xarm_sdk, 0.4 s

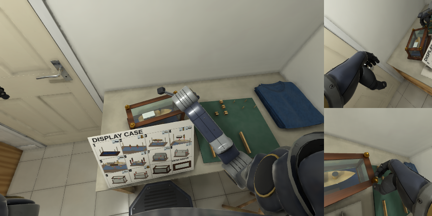R 481 -177 987, 0 0 -100, 84 -55 0, 22, tips 13 28 124, 23 65 125, 7 67 125, -10 41 62, -22 40 56. L 377 413 1259, 18 -11 -98, -85 49 -21, 66, tips 15 -6 125, 21 -87 125, 4 -87 125, -12 -88 122, -27 -89 109. Base. Head -9 56. Camera 102 -9 1576, 54 -8 -83, -15 -99 0
right.set_servo_cartesian([480.7, -177.1, 986.6, -180.0, -0.2, 56.7])
right.set_gripper_position(197)
right.move_thumb(13.4, 28.4, 123.8)
right.move_index(23.4, 64.6, 124.7)
right.move_middle(6.5, 66.8, 125.4)
right.move_ring(-9.7, 40.8, 62.1)
right.move_little(-21.5, 39.5, 55.8)
left.set_servo_cartesian([376.9, 412.6, 1259.3, -167.9, -0.1, -120.0])
left.set_gripper_position(583)
left.move_thumb(15.2, -6.4, 124.8)
left.move_index(21.5, -87.2, 125.4)
left.move_middle(4.1, -87.4, 125.4)
left.move_ring(-12.4, -87.7, 121.6)
left.move_little(-27.1, -88.7, 109.3)
base.move(0.0, 0.0, 0.0)
head.move(-8.5, 56.5)

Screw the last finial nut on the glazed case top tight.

right.set_servo_cartesian([479.0, -177.8, 987.2, -180.1, 0.1, 89.6])
right.set_gripper_position(218)
right.move_thumb(14.4, 27.5, 124.8)
right.move_index(23.4, 66.7, 125.6)
right.move_middle(6.5, 66.5, 125.4)
right.move_ring(-9.7, 40.2, 66.2)
right.move_little(-20.5, 38.5, 58.8)
left.set_servo_cartesian([376.9, 412.4, 1259.1, -168.0, -0.1, -120.0])
left.move_index(21.5, -87.0, 125.4)
left.move_middle(4.1, -87.7, 125.3)
left.move_ring(-12.1, -88.1, 121.6)
left.move_little(-27.5, -89.7, 109.0)
base.move(0.0, 0.1, 0.0)
